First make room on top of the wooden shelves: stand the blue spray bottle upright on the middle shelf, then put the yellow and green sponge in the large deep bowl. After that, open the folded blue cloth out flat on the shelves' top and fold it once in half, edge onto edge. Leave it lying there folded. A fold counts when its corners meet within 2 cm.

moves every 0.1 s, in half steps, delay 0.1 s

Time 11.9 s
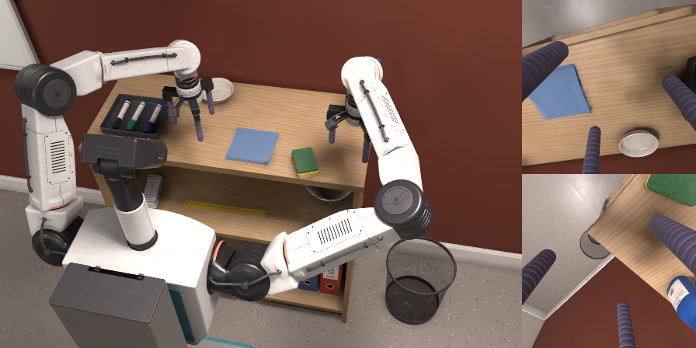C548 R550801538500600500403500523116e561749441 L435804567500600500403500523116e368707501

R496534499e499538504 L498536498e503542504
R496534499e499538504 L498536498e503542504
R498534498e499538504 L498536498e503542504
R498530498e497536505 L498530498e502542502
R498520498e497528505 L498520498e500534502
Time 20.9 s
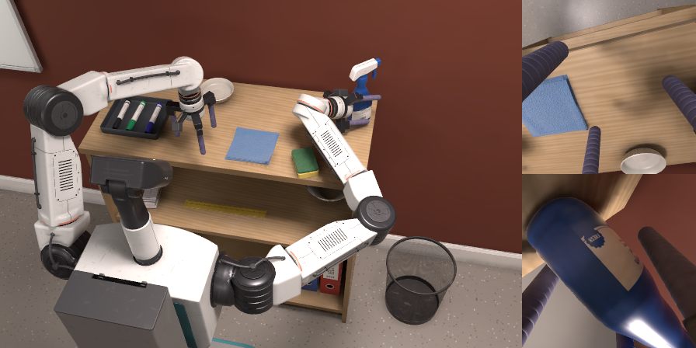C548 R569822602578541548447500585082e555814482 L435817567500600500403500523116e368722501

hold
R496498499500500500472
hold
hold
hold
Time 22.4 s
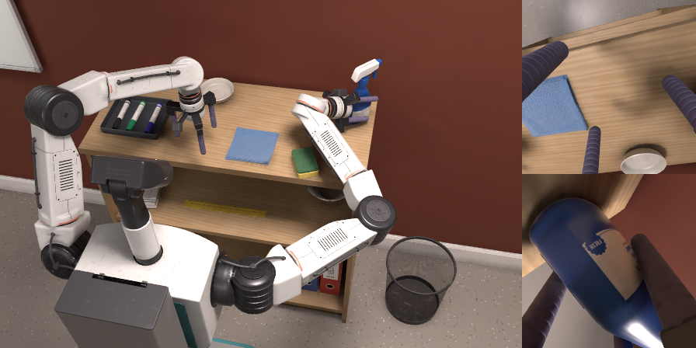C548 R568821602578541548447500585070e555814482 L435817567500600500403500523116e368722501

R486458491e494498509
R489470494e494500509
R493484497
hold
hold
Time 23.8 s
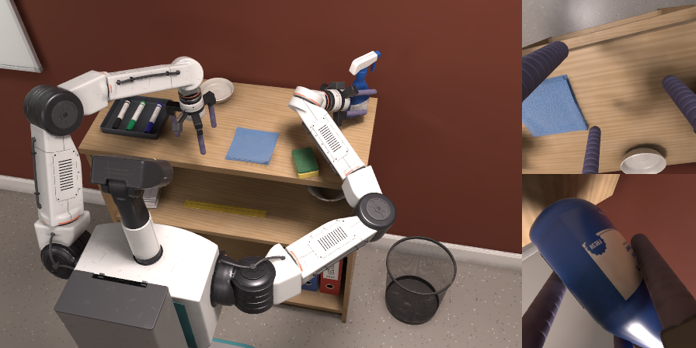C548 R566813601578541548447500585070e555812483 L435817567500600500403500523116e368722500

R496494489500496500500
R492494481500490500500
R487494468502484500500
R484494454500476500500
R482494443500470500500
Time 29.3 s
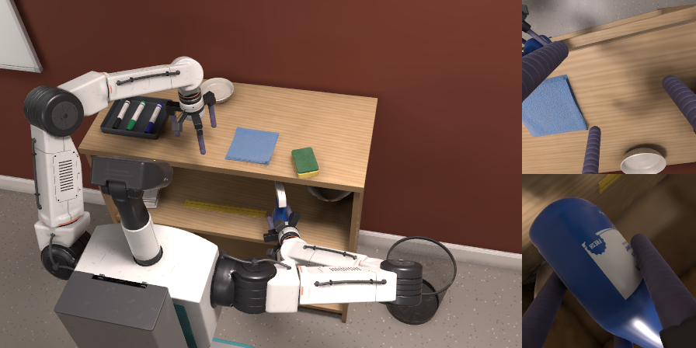C548 R494900557485541590402503483070e569824441 L435817567500600500403500523116e368723501

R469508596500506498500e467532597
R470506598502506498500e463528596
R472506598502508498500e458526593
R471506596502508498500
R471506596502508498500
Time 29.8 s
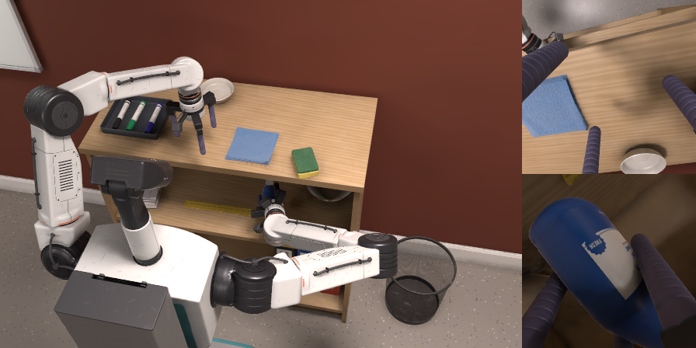C548 R486905584493541591401505490070e559833468 L435817567500600500403500523116e368723501

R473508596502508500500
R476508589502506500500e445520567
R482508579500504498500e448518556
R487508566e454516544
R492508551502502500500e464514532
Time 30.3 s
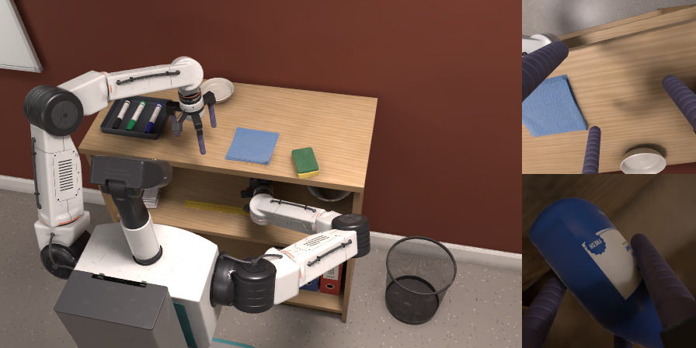C548 R479910609499541591400507496069e544839488 L435817567500600500403500523116e368722500

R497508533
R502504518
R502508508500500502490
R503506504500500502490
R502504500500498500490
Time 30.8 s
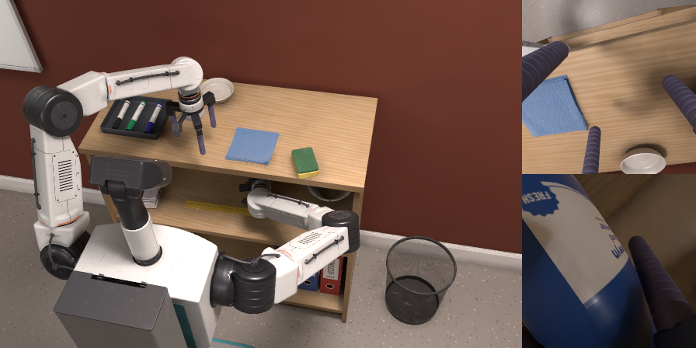C548 R478912616500540592400507497064e537841493 L435817567500600500403500523116e368723500

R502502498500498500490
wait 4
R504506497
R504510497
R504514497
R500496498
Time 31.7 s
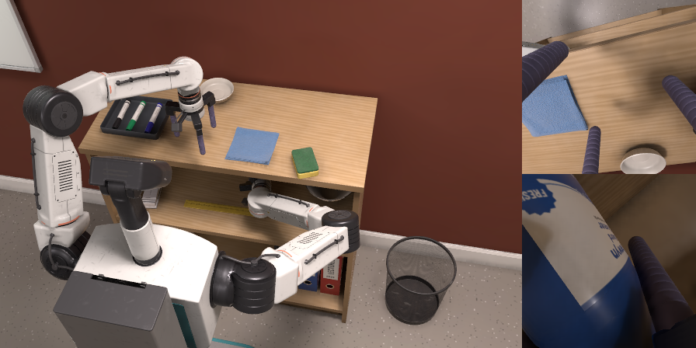C548 R478912616500540591400507497063e537841493 L435816567500600500403500523116e368723501

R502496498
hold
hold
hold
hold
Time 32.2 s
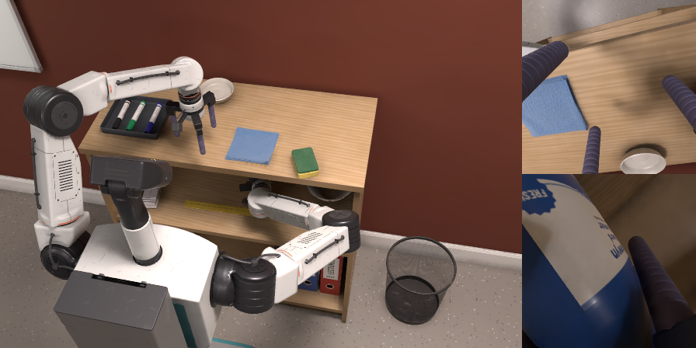C548 R478912616499540592400506496063e537841493 L435817567500600500403500523116e368723501

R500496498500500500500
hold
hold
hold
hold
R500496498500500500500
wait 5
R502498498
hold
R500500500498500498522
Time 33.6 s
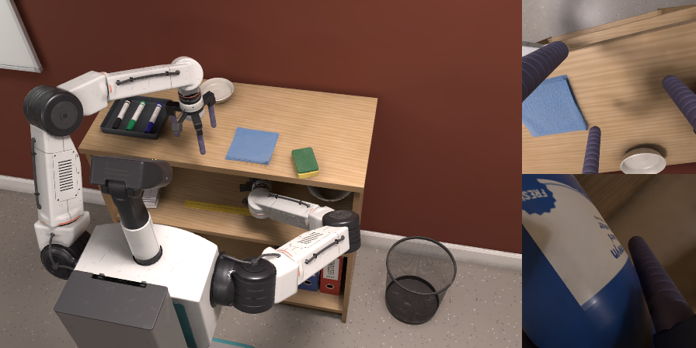C548 R478912616499539592400506497063e538841493 L435817567500600500403500523116e368723500

R500498500
hold
hold
hold
hold
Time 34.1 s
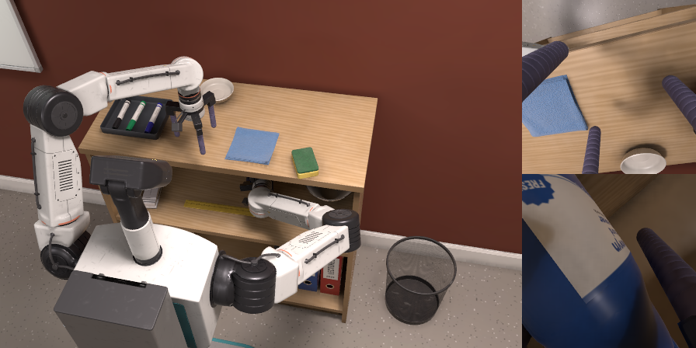C548 R479912616500540591400507497085e538840493 L435817567500600500403500523116e368723500

R498498498500500500513
hold
hold
hold
R499498496
R499496486
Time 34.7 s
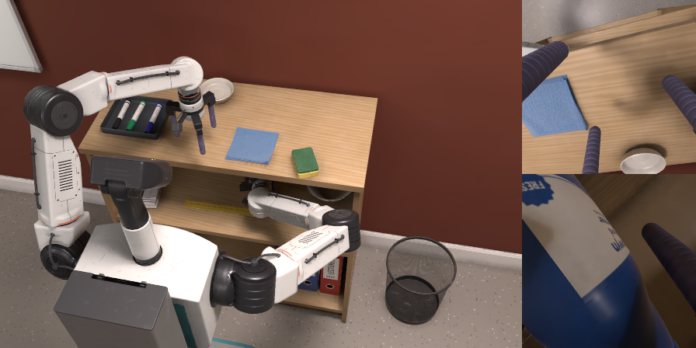C548 R479912616500540591400507497098e537840494 L435817567500600500403500523116e368723501

R500494473
R501492457
R498492441e526502470
R497490427
R499490418
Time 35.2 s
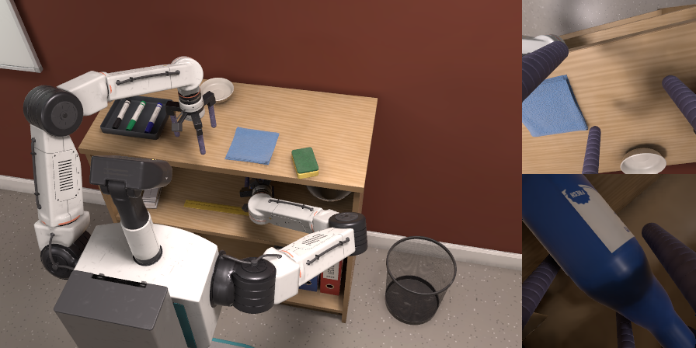C548 R479911607500541591400507497098e543839489 L435817567500600500403500523116e368723501

R503488416498500502500e536494456
R507486415495500505500e539490451
R517482415491502508500e542480446
R527478417486502513500e546468437
R538474416481502516500e550454428
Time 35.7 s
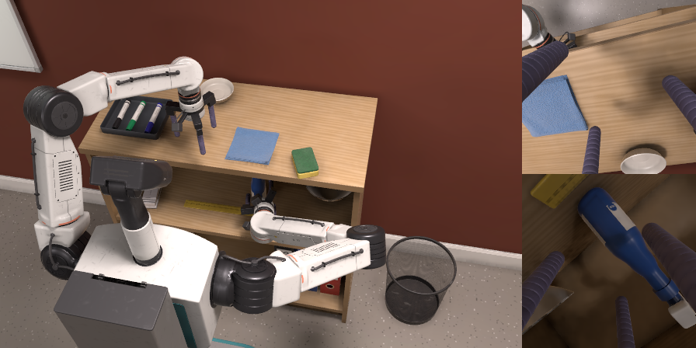C548 R481907583499544590400503497098e554836475 L435817567500600500403500523116e368723501

R543470415477504519500e550448418
R547468414476504521500
R548470416476504523500
R546470417476504521500
R544470419476502521500
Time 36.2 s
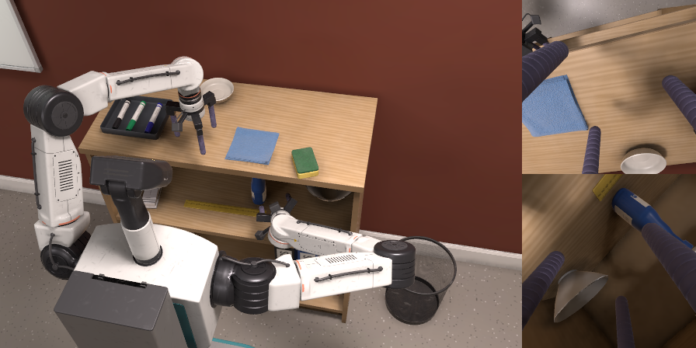C548 R494899560492561579401484502098e567821451 L435817567500600500403500523116e368723501

R538472429479502519500
R533476436481502516500
R532476440483502516500
R533472444483504518500
R532468446483504518500
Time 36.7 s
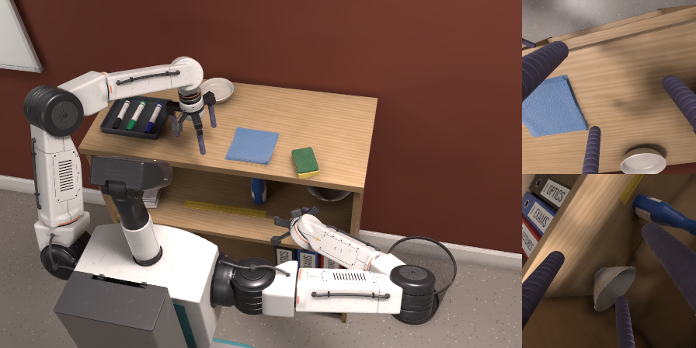C548 R505892540482573566406469509098e571810424 L435817567500600500403500523116e368723501

R532460448485506517503
R531448455488508519500
R533436460488510521505
R532422467488514523500e478490435
R531410473490518522503e475492442 Le503500504
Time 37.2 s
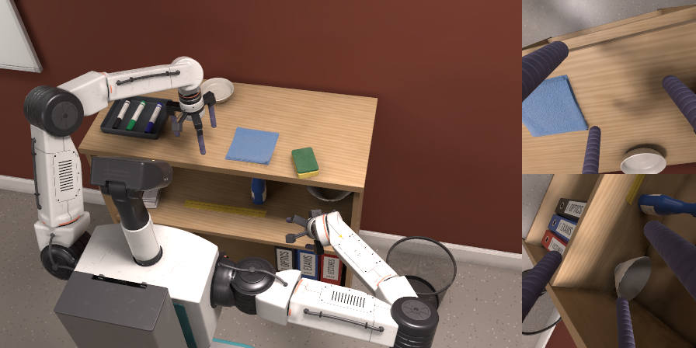C548 R514880527473577558414454521103e566807401 L435817567500600500403500523116e368723501

R532404477493520524500e477500448
R534404476493520524503e478504454
R534402476493520524500e480504461
R532402479493520524503
R534402478493520524500
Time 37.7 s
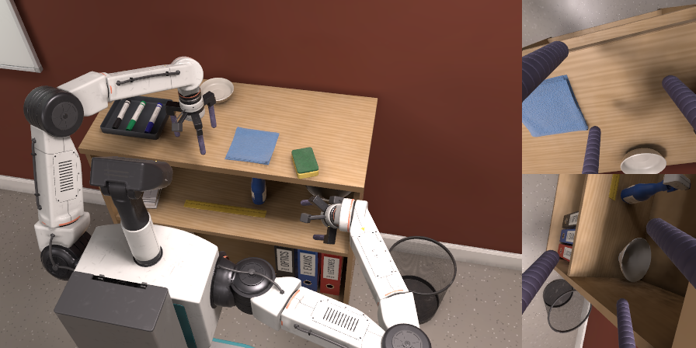C548 R524855520467575558431439540109e559807386 L435817567500600500403500523116e368723501

R532402479493520524503
R529404484495520524500
R521410493496520521500e502502502
R507422515500522518500e510492516
R489436537503524514500
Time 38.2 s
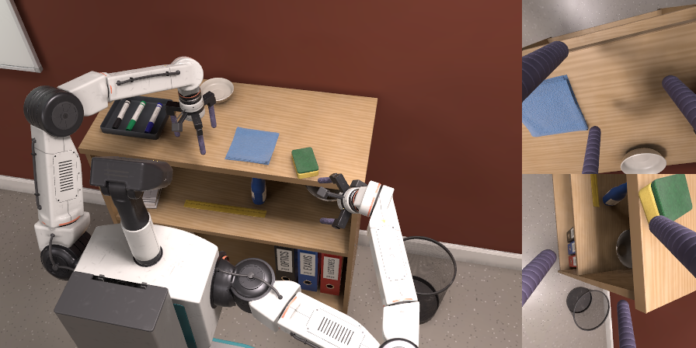C548 R532829515463571560455430555115e557809382 L435817567500600500403500523116e368723501

R470450560508526511500
R458460574512528508500
R455464577513528505500
R455466575513526503500
R458468570513524503500
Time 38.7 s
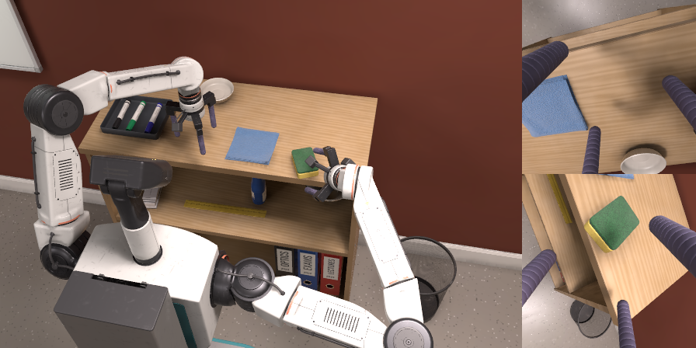C548 R524817532473563572477423559115e564806395 L435817567500600500403500523116e368722501

R462472563511522504500
R473480545509516502500
R481486528506510501500
R490490512
hold
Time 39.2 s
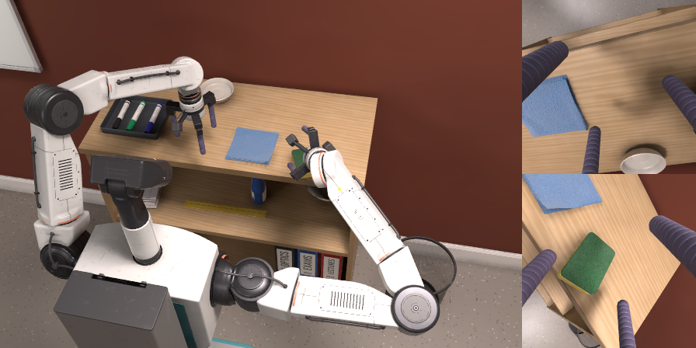C548 R516811546484557581489418556115e569803411 L435817567500600500403500523116e368722501

hold
hold
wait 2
R498500498
hold
R498500500
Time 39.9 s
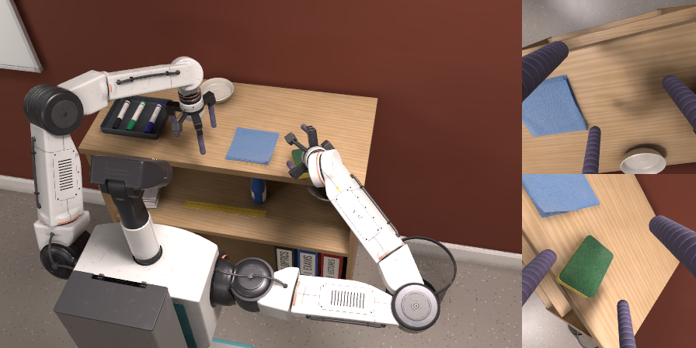C548 R516811547485556581489417555115e569802412 L435817567500600500403500523116e368722501

hold
hold
hold
R496506511
R493518526
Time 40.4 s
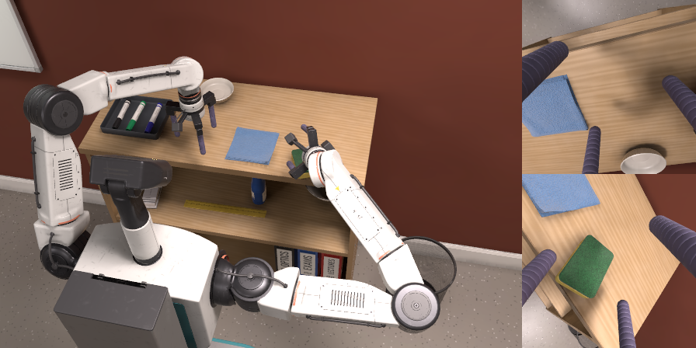C548 R516811547485556581489417555115e569802412 L435817567500600500403500523116e368722501

R490532539
R491540543502500500500
R494542530
R495540513
R496530503
